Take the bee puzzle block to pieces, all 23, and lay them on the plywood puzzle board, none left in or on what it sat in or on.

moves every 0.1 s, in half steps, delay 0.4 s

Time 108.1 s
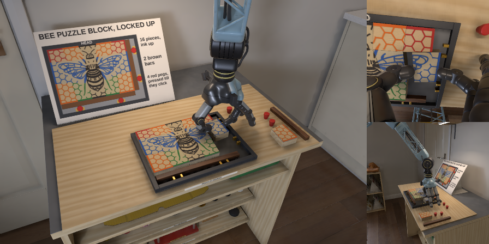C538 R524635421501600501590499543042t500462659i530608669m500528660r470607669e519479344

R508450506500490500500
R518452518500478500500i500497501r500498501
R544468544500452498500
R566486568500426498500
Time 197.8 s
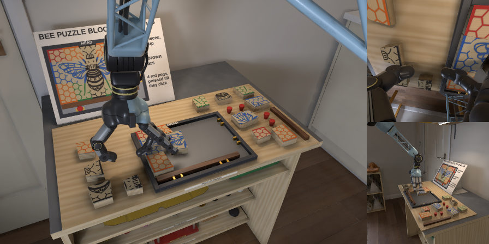C538 R459632384494598481591513540051t500462660i530627654m500536662r470625657e499485320

R574492542512508496500
R586502550514508494500i500505496e510486500
R586502550516508492500
R584504548516508492500i500504496
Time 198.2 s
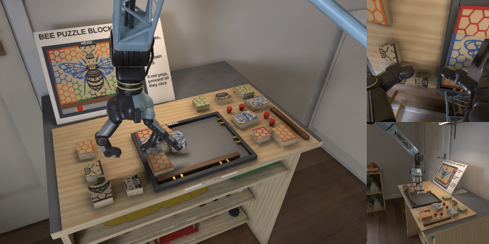C538 R463628386494598482591513539051t500462660i530620661m500536662r470625657e501483321

R578506546516508492500i500501499
R570508538512506492500
R554510526510506494500
R532506514
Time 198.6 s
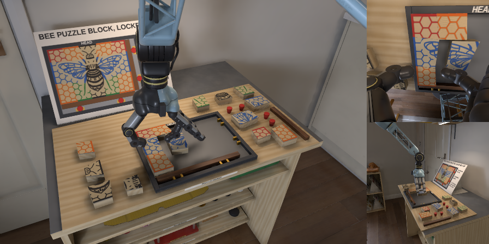C538 R479629396497600492594506534051t500462660i530624658m500536662r470625657e503480321

hold
hold
hold
R498516502
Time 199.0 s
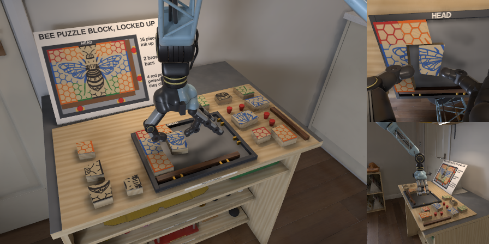C538 R492630403500600500595500530051t500462660i530625657m500536662r470625657e505479323

R496532504
R498534504
R500520502
hold
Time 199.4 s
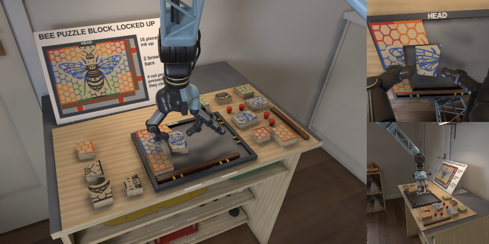C538 R493630404501600501595499530051t500462660i530624657m500536662r470625657e505479323

R500502500
hold
hold
Rt500504498m500497498
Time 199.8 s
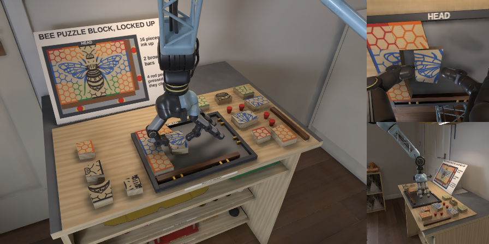C538 R492636404501600501595499530051t500462660i530624657m500536662r470625657e504482326

Rt500505498m500495498
hold
Rm500497499
Rt500497501m500495500
Rt500500501i500499501m500495498
Ri500497503m500495498r500498502
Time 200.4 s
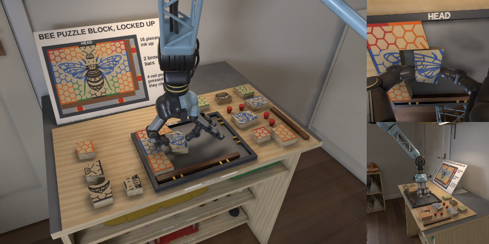C538 R492636404501600501595499530046t500464659i530624657m500533661r470625657e504482326

Rt500503498i500496503r500497503
Rm500496499r500496503
Rt500504498i500498502m500495499r500497503
Rt500504498i500495504m500494498r500497502
Rt500505498i500493505m500493498r500495504
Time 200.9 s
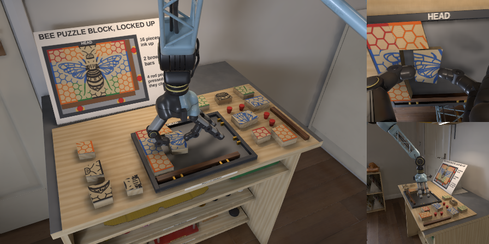C538 R492636404501600501595499530042t500464659i530623659m500529660r470624658e504482326

R500498500i500496503
R500496502t500506497i500496503m500491497r500494504
hold
R500496502t500507497i500496503m500490496r500496503
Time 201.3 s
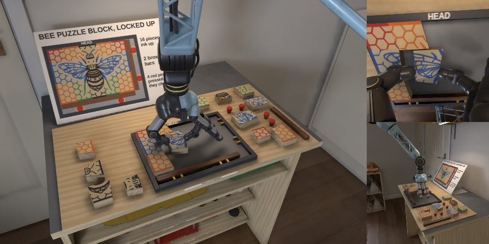C538 R492636404501600501595499530042t500464658i530618663m500530660r470619662e504482326

R500488500i500497502m500489495r500496502
R502478498
R502464498t500508497i500498501m500487495r500496502
R498456500i500497502m500486495r500498502
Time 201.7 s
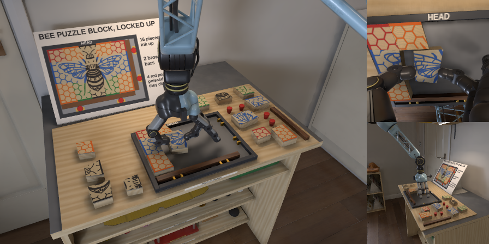C538 R492635405501600501595499530042t500465658i530613666m500530660r470613666e504482326

R484450504
R466452508t500509496i500496502m500485493r500497502
R434472516500500498500e474520480
R404490522t500511496i500497502m500483493r500497502e460546488
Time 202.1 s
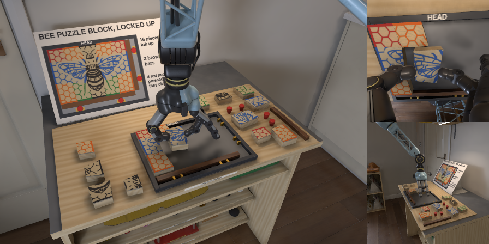C538 R492630404500600501595499530042t500465658i530610668m500530660r470608669e505480324

R384504524i500497502m500482492r500497501e454562494
R380502522500500498500
R380502518t500512495i500497501m500481491r500497502
R378502516t500513495i500497501m500480491r500498501
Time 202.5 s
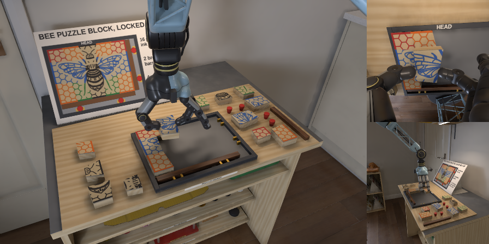C538 R483623407501600501595499530042t500465658i530606671m500530660r470605671e504478320

R380502520t500513494i500497501m500480490r500497502
R382500524
R382500524502500500500t500514494i500497502m500478490r500497501
R384502522
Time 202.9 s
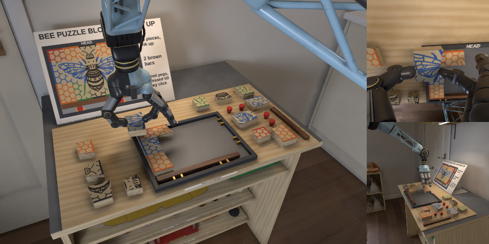C538 R459623410503600501595497530042t500465658i530602673m500530660r470603672e495491319

R394510518t500515493i500497502m500477488r500497501
R414526516
R448546512i500497501m500476488r500498502
R478558508
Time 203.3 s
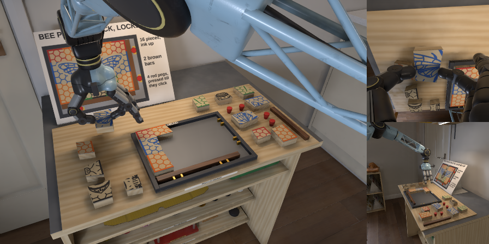C538 R435623415504600501595496530042t500465658i530599674m500530660r470599674e489506323

R496552504
R500538500
R498520498
hold
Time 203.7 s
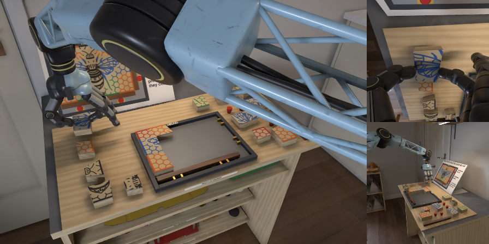C538 R420630417505600501595495530042t500465658i530596676m500530660r470597675e487524331

hold
hold
R500500500t500508497m500487495
R500502500t500499500m500499500
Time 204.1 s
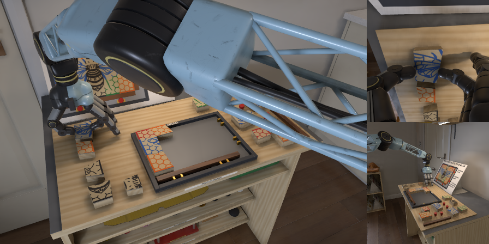C538 R420636417504600501595496530042t500465658i530595676m500530660r470596676e487529332

Rm500501500
R502498500t500499502
R502480500t500499503m500502500
R506462500500494500500t500497505i500505497m500504500r500505497
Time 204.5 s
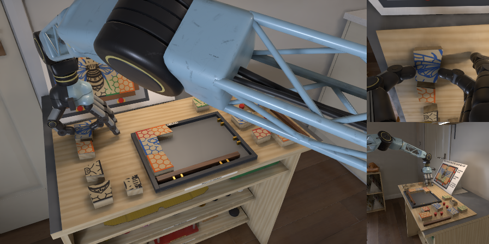C538 R420636417503600501595497530042t500465658i530595676m500530660r470596676e487529332

R532458500500472500500t500498502i500516492m500505501r500516491e502446482
R564466500500450500500t500499500i500517491r500517490e508420476
R586478498500436500500t500500498i500520487r500516490e516408480
R590488496500430500500t500501497i500514489r500514490
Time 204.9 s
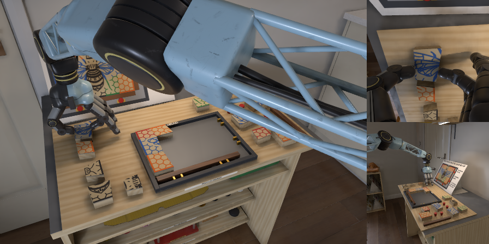C538 R420634417503600501595497530044t500463660i530595676m500531661r470596676e487528332

R594496498498428498500i500511491r500511491e548408518
R600498500498426498500t500500499i500506495r500508493e574400548
R604496504498424500500i500504497e592400564
R604496502498420500500e586416556
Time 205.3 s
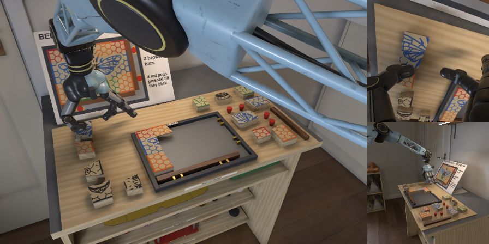C538 R432628417502600503579497561050t500462661i530615665m500535661r470614665e489514328

R604498502498418500500
R608500502498418498500
R610502504498420498500
R592512500498428498500
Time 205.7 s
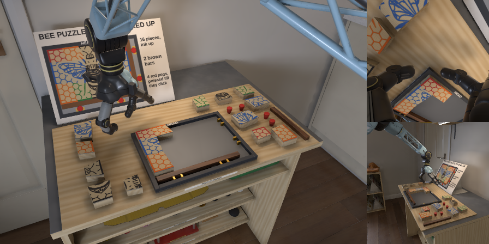C538 R452628417500600503537498593050t500462659i530624657m500535661r470624657e502494336

R570526500498442500500
R538534500498466500500
R516534502
R500524500
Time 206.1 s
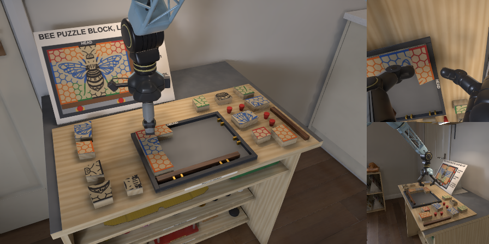C538 R474629418499600502481498598050t500462659i530625657m500535661r470624657e518481345

R500510500500500498500
hold
R500498500500500500500
R500500500
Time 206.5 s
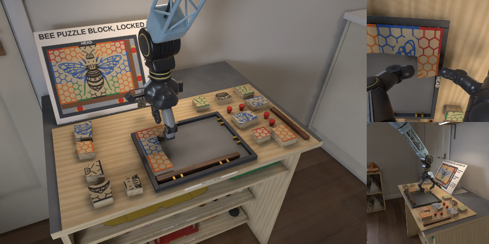C538 R480635418499600501460499592050t500462659i530625657m500535661r470624657e524480351

hold
R500502500
hold
hold
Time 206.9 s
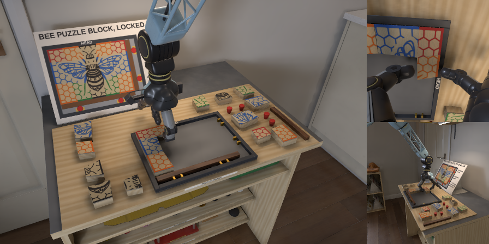C538 R480635418499600501460499592050t500462659i530625657m500535661r470624657e524482351

hold
Rt500502499m500499499
Rt500505499m500495499
hold
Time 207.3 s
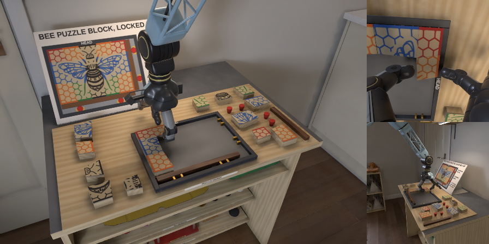C538 R480636418499600501460499592050t500462659i530625657m500535661r470624657e524482351

Rt500504499
Rm500495499
Rt500503499m500494499
Rt500506500
Rt500505500m500495500
Rt500502499m500496499
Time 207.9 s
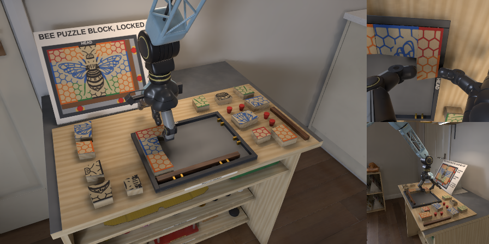C538 R480636418499600501460499592041t500467658i530625657m500531661r470624657e524482351

R500502500t500507496i500496504m500486494r500495505
Rt500512494i500493506m500478489r500493506
Rt500515493i500493506m500476487r500493506
Rt500516493i500492506m500475487r500492506
Ri500492506r500492506
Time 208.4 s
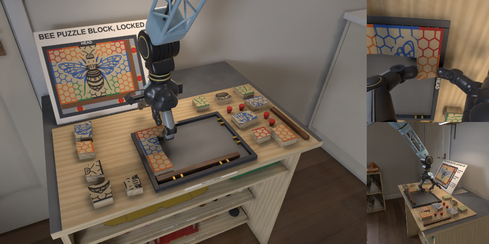C538 R480636418499600501460499592035t500469659i530625657m500527661r470624657e524482351

Ri500492506r500492506
Ri500492505r500492505
Ri500492505r500492505
hold
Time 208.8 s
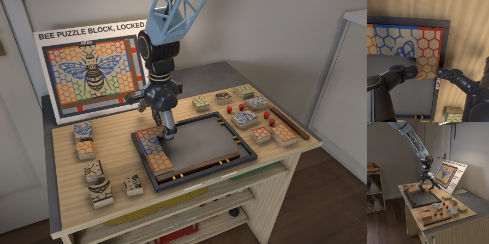C538 R480636418499600501460499592035t500469658i530617663m500527660r470617664e524482351

R500496500t500516492i500493504r500493504
R500484498
R500470498
R500456498i500497502m500475487r500497501
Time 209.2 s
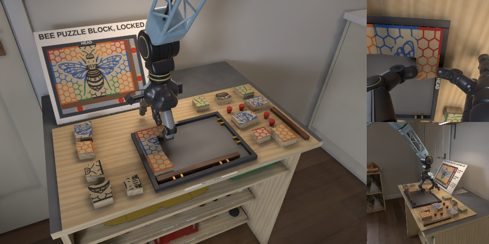C538 R480636418499600501460499592035t500469658i530607670m500527660r470606671e524482351

R496452498
R492452494r500498501
R478460476i500500499r500497501
R456474448500500500500
